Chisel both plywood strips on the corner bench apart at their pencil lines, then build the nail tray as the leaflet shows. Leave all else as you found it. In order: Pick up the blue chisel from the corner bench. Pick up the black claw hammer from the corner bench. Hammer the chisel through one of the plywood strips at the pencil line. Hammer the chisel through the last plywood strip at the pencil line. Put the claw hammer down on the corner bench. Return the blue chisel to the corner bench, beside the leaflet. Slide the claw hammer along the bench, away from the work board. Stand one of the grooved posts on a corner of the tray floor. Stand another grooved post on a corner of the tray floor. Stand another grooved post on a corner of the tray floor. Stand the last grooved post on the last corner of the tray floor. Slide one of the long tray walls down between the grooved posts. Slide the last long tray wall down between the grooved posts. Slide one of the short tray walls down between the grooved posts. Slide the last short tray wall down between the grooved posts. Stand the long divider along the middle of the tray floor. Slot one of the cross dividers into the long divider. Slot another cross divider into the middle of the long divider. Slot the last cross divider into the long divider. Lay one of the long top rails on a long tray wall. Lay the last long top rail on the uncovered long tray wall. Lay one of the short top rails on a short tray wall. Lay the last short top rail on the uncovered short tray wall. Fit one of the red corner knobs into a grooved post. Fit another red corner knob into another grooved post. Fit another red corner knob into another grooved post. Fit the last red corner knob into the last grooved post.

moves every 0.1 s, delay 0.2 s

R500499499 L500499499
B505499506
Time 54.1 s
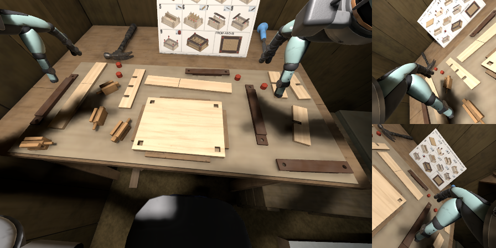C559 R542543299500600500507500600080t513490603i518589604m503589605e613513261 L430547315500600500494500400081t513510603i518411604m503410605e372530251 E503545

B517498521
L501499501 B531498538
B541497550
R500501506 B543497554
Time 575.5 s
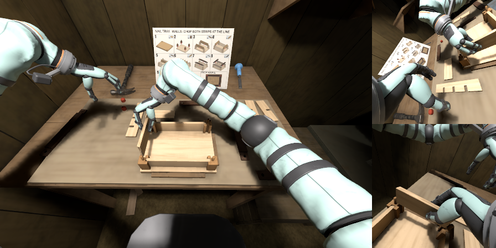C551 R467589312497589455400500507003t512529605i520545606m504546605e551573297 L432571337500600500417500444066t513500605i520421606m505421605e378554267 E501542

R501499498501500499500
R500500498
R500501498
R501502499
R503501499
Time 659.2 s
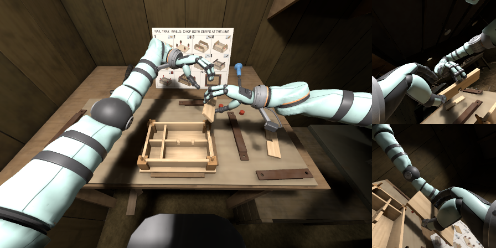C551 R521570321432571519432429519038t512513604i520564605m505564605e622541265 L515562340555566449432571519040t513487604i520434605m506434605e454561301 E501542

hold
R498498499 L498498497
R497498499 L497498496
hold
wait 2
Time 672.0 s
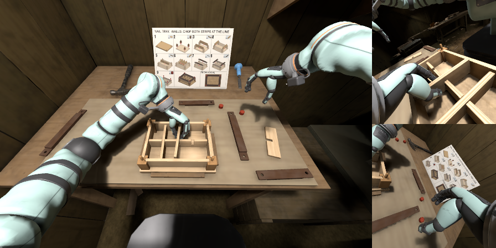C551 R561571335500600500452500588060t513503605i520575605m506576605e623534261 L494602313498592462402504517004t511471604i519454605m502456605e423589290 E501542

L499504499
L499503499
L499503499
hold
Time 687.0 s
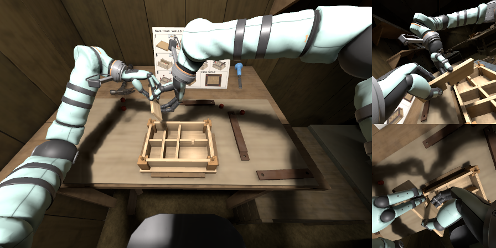C551 R478570323412543479541590510039t512513604i520564605m506564605e571518294 L475571333548584475412543478004t513471605i521455606m505454605e409585286 E501542

Rt500499500i500502500m500502500
Rt500496500i500504500m500504500
Rt500492500i500509500m500509500
Rt500491500i500509500m500509500 Lt506478492i494510496m500510495
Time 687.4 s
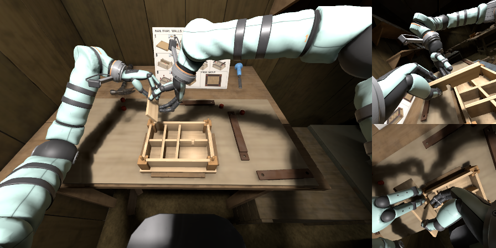C551 R478570323412543479541590510042t512512604i520566605m505566605e571518294 L475571333547584475412543478003t511471605i523458606m505453605e409585286 E501542

hold
Rt501497500
Li495512495
hold
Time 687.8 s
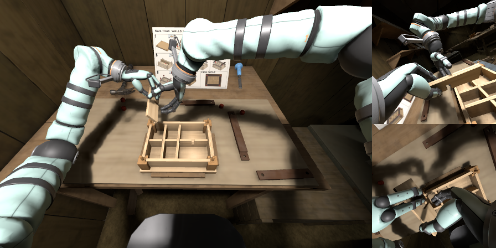C551 R478570323412543479541590510059t512503605i520575605m506575605e571518294 L475571333547584475412543478003t512471605i522456606m506453605e409585286 E501542

R502498499
R507496500
R514492502
R524489504501498500500 Lt506478491i494512495
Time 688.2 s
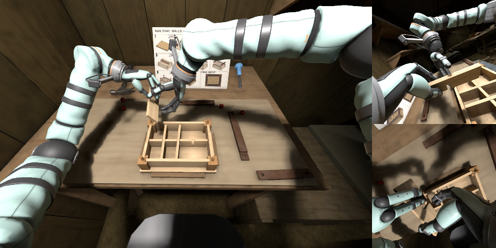C551 R479570323412543479541590510060t513503605i520575605m506575605e572518294 L475571333547584475412543478003t512471605i523457606m506453605e409585286 E501542

R531488506503495499500
R529491505507490498500
R524496504509486498500
R521499503510485498500
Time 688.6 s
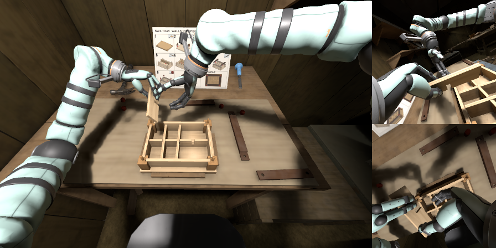C551 R489566325414544476541590516060t513503605i520575605m506575605e580518291 L475571333547584475412543478003t512471605i522456606m506453605e409585286 E501542

R519500503511485498500 Lt507478491i494513494
R519500502511484498500 L503499497500501501500
R520499502511484498500 L507500495500501503500
R520499502511485498500 L514503491500503505500
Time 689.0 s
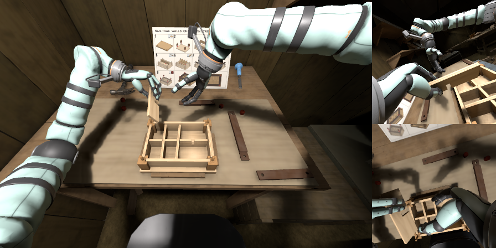C551 R500566327424553463537583542060t513503605i520575605m506575605e586520290 L475571333547585475412542478004t514471605i518455606m506455605e409585286 E501542

R520500502510485498500 L520505488500504507500t502478491i501515494m499506497
R520499502510484498500 L527507484499506510500
R520499502511484498500 L533510480499507512500t499479491m499504498
R519500502511485498500 L537511478499508513500e522493512
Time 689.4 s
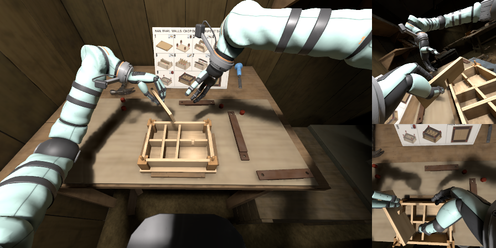C551 R508567328434560456528575560060t513503605i520575605m506575605e592522288 L481574329538588473408534482003t518471605i521455606m506456604e412584289 E501542

R519500502510485498500 L538511477499508514500m499508496e526492514
R519499502510484498500 L536512479499508513500e526491513
R519499502511484498500 L532513481499507512500e525493510
R519499501511485498500 L525513484500505509500
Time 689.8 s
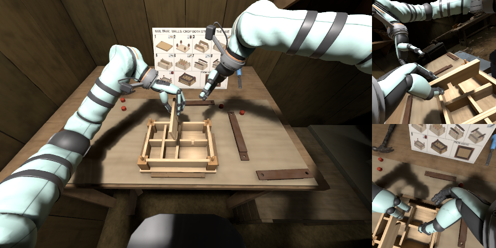C551 R517568329447570452514563576060t513503605i520575605m506575605e597524286 L496580320516593468401514494004t515472605i524457606m505454605e422580294 E501542

R519500501511485498500 L519513487500504507500
R518499501511485498500 L511511492499503504500
R518500502510485497500 L505509496500501502500
R517500502510484497500 L501506498
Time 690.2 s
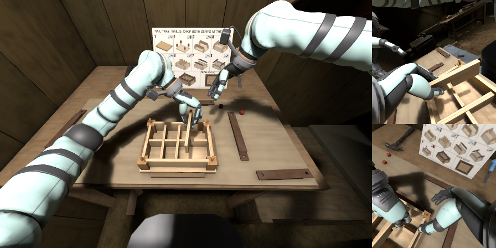C551 R525568330460579454496549587060t513503605i520575605m506575605e603527283 L506586314500594466400501501004t515472605i524457606m505454605e429579296 E501542

R518499501511484498500 L499503498
R518499500511485498500
R519499501511485498500 Lt500477491
R519500501510484498500
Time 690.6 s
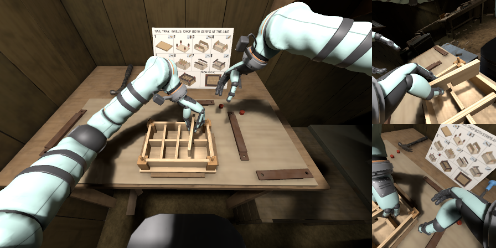C551 R534569332474588460476534591060t513503605i520575605m506575605e609530279 L507589313499594466400500502004t515472605i524457606m505454605e429581295 E501542

R519500501510484498500e510504491
R518500501510485498500e510505491
R518499500511485498500e510508491
R518500500511485498500e510507490
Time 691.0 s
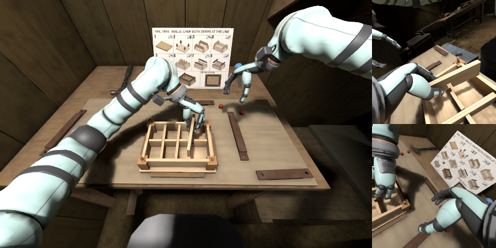C551 R544570333486595471453520586060t513503605i520575605m506575605e614533274 L507589313499594466400500502004t515472605i523457606m505454605e429581295 E501542

R519499501511484497500e509505490
R519500500511484497500e508508492
R519501500510485498500
R518500501510485498500
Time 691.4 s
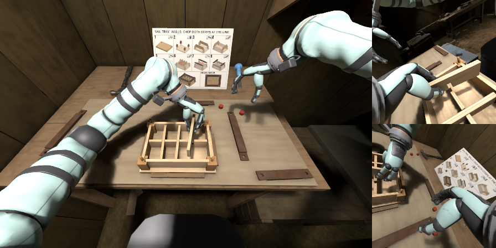C550 R552571334494598484436509577060t513503605i520575605m506575605e619536269 L507590313499594466400500502004t515472605i523457606m505454605e429581296 E501542

R516499501509486498500
R512499500507490498500 L499499499
R507499499505494499500
Li493513494m499507496
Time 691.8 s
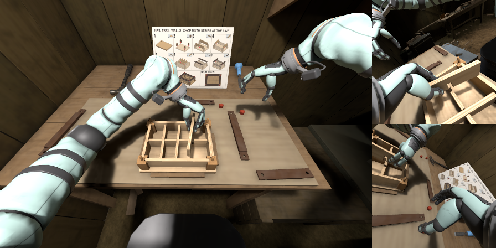C551 R561571335500600498421501561060t513503605i520575605m506575605e622538264 L507589313499594466400500502004t515472605i523457606m505454605e429580295 E501542

R500499499500499500500
hold
Li499512495
hold
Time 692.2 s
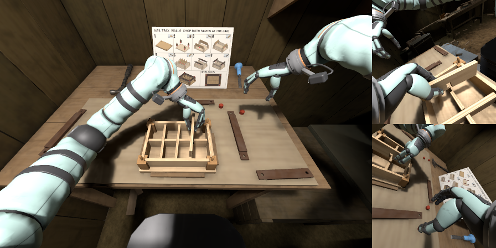C551 R562571335500600500419500559060t513503605i520575605m506575605e623538264 L507589313499594466400500502004t513471605i517456606m504455604e429580295 E501542

hold
hold
hold
R498498499 L498499499
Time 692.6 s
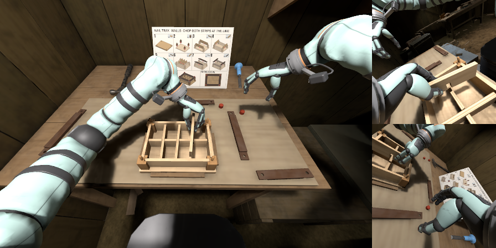C551 R562571335500600500419500559060t513503605i520575605m506575605e623538264 L507589313499594466400500502004t513472605i521456606m505454605e429580295 E501542

L497499499
R498498498
hold
Lt501477491i496513495
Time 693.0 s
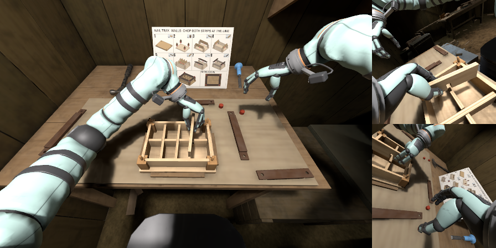C551 R562571335500600500419500559060t513503605i520575605m506575605e622538264 L506589313499594466400500502004t513471605i521456606m505454605e429581295 E501542

hold
L499499499498499500500
L499500499497498501500
L500500499496497502500t506477491m500509496
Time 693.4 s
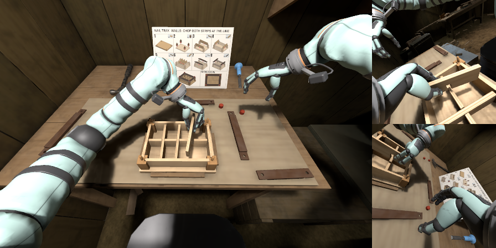C551 R561571335500600500419500559060t513503605i520575605m506575605e622538264 L506589313499594466400500501003t510472605i523459605m505453605e429581295 E501542

L500500499495496502500
L499501499495496501500
L499502499495496501500
L499501499496496502500t507476491i494510495
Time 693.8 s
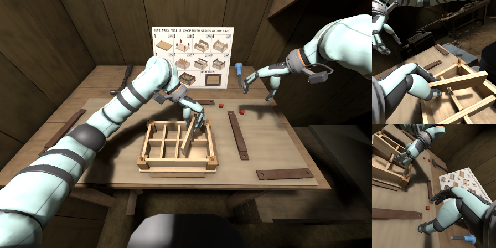C551 R561571335500600500419500559060t513503605i520575605m506575605e622538264 L507590313499591460400497497003t510472605i523460605m505453605e428580296 E501542

L500501499497497502500
L500500499498498501500
Lt508476491i494511495
hold
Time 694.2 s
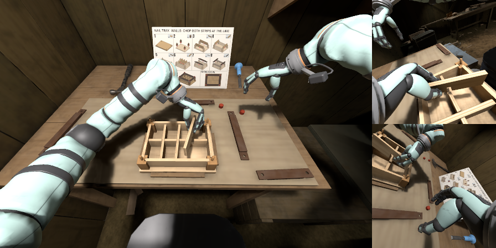C551 R561571335500600500419500559060t513503605i520575605m506575605e622538264 L507591313499589454401494492003t510471605i523459605m506453605e428580296 E501542

hold
L498498499500498500500
L499498499501496501500
L499499498502494502500t508476490i493513494m499510495
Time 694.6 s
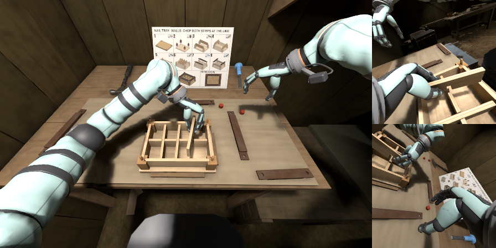C551 R561571335500600500419500559060t513503605i520575605m506575605e622538264 L507591313499589454401494491003t512471605i523458605m506453605e428580296 E501542

L499499498502493503500
L499498498501492503500
L499498498501492503500i497513495m500507497
L499499498501492503500
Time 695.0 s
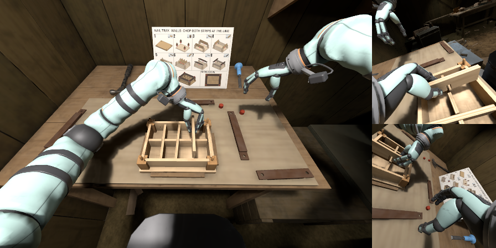C551 R561571335500600500419500559060t513503605i520575605m506575605e622538264 L507591313500590456402491481004t513471605i519456606m505455604e426579295 E501542

L499499499501493503500t503477490m500504498
L499499499501495502500
L499501499501497501500t500477490
L499503499
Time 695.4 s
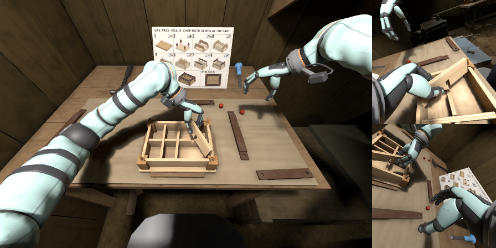C551 R562571335500600500419500559060t513503605i520575605m506575605e623538264 L507591313501590457405487470003t517471605i517454606m506456604e424578295 E501542

L499502501e504504498
L499501502e505504499
L500500500501500500500t499478490
L499501499502500500500
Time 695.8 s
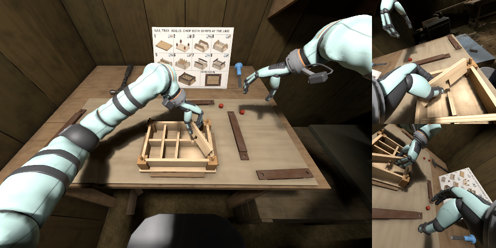C551 R561571335500600500419500559060t513503605i520575605m506575605e622538264 L507593314501591458406486469003t516470605i516454606m506456604e425580295 E501542

L498500498503500500500
L498500498
L500501498502500500500t498478491
L500502498
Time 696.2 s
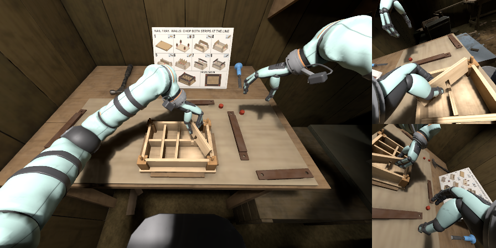C551 R561571335500600500419500559060t513503605i520575605m506575605e622538264 L507594313501592461406487468003t515471605i516454606m506456604e425581295 E501542

L499503498
L498503499
L498502499
L499502499i501513495
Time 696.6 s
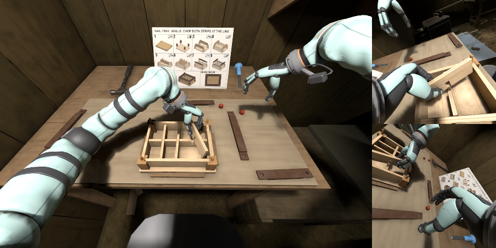C551 R561571335500600500419500559060t513503605i520575605m506575605e622538264 L507595313501592461406487468004t513471605i516455606m506454605e425582294 E501542

hold
hold
Li497507497m499509496
hold
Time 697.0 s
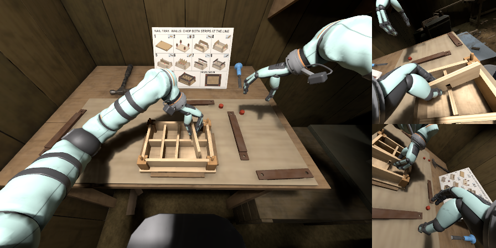C551 R561571335500600500419500559060t513503605i520575605m506575605e622538264 L507596313501592461406487468003t510471605i522458606m506452605e425582294 E501542

hold
Lt506478491i497508497m498511495
L498500498504499498500
L498502497507498496500
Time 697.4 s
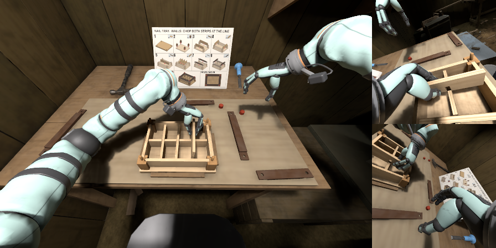C551 R562571335500600500419500559060t513503605i520575605m506575605e622538264 L507596313501592462406487468003t509469604i521456606m507452606e425582294 E501542

L498504497505499497500t507479491i497510496
L498504498
L498504499
L499503500
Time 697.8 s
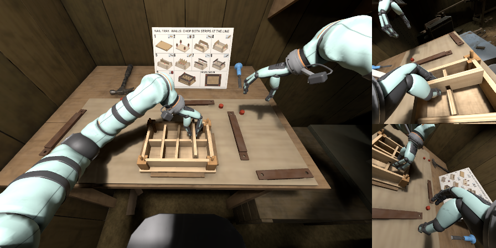C551 R562571335500600500419500559060t513503605i520575605m506575605e623538264 L507598313505595468406493466003t510469604i521456606m507452606e423586291 E501542

L500502500t507479492i496511496m498512494
L501501499
L501500498
L499500498
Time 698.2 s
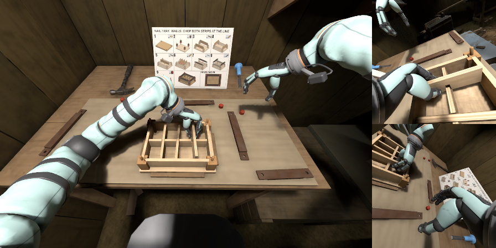C551 R561571335500600500419500559060t513503605i520575605m506575605e622538264 L507599313505595468406493466003t511469604i521456606m507452606e423587291 E501542

L498501498t508477491
L497501498
L498503499
L499505499
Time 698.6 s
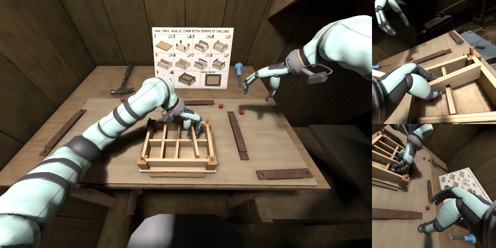C551 R561571335500600500419500559060t513503605i520575605m506575605e622538264 L507600313505595468406493466003t511471605i521457606m506453605e423587291 E501542

L499498498
hold
hold
hold
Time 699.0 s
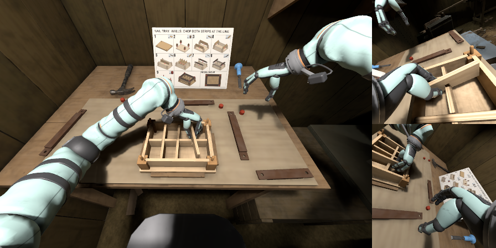C551 R562571335500600500419500559060t513503605i520575605m506575605e623538264 L507600313505595468406493466003t512471605i521456606m506454605e423587291 E501542

hold
hold
L499496499
L499494499
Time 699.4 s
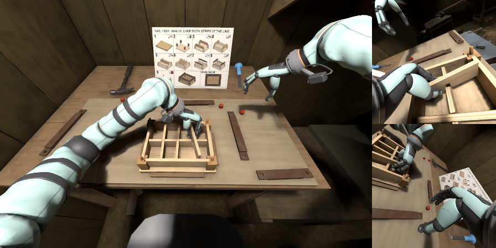C551 R561571335500600500419500559060t513503605i520575605m506575605e623538264 L507600313505595468406493466003t512471605i521456606m506454605e423587291 E501542

L499490499
L499485499t507476490m498509496
L500483499
L500485499
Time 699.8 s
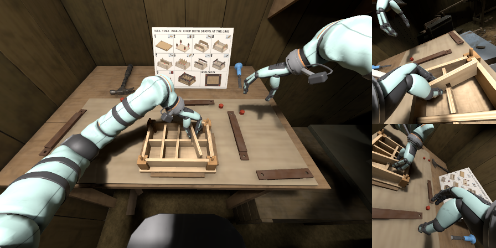C551 R562571335500600500419500559060t513503605i520575605m506575605e622538264 L507597313505595468406493466004t513471605i521456606m506454605e422584292 E501542

L499488499
L498492499
Lm500507497
hold
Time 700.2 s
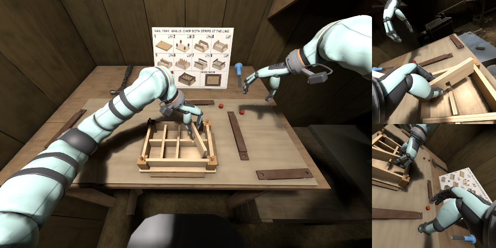C551 R561571335500600500419500559060t513503605i520575605m506575605e622538264 L507592313505595468406493466004t514471605i521455606m504455605e422581294 E501542

hold
L500498499500502499500
L500498499500505498500
L499498499499508498500
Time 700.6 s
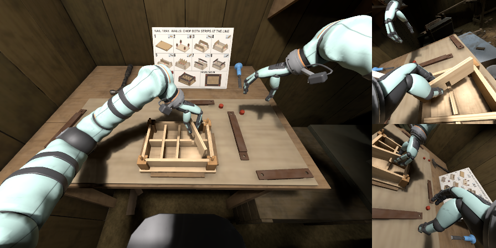C551 R562571335500600500419500559060t513503605i520575605m506575605e622538264 L507591313505595468406493466004t515471605i521455606m505455605e423581294 E501542

L499498499499508498500t504477490m500507496
L499497499499508497500
L499497499499509497500
L499498499499509498500
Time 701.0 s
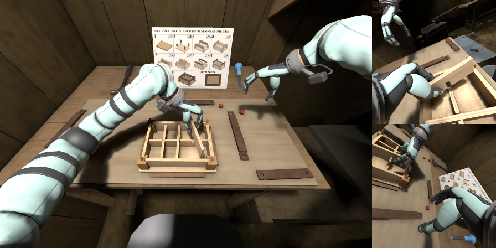C551 R561571335500600500419500559060t513503605i520575605m506575605e622538264 L507591313504594466403496477004t514471605i521455606m505455605e424581294 E501542

L499498499499508498500
L500498498499508498500
L499498499499508498500
L499498499499507498500
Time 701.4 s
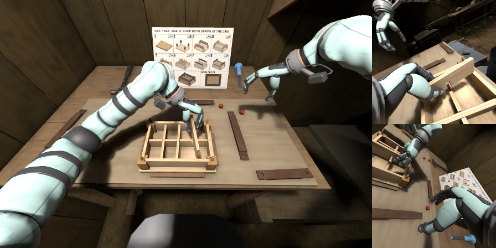C551 R561571335500600500419500559060t513503605i520575605m506575605e622538264 L507590313503593464400499490004t514471605i521455606m506455605e426581295 E501542

L499498499499506498500
L499498499500504499500
hold
hold
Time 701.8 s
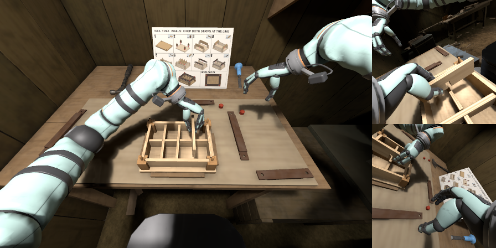C551 R561571335500600500419500559060t513503605i520575605m506575605e622538264 L507590313501593462400502501004t514471605i521455606m506455605e427580295 E501542

L499499499
L499501499500499501500e504503500
L500502499499499502500
L500503499t503477490
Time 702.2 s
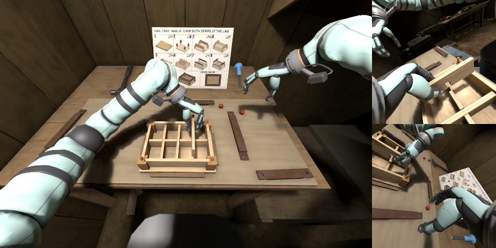C551 R561571335500600500419500559060t513503605i520575605m506575605e622538264 L507591313501593462400501500004t514471605i521455606m506455605e428581295 E501542

L499504499
L499503501
L499501502
L499500501502500500500
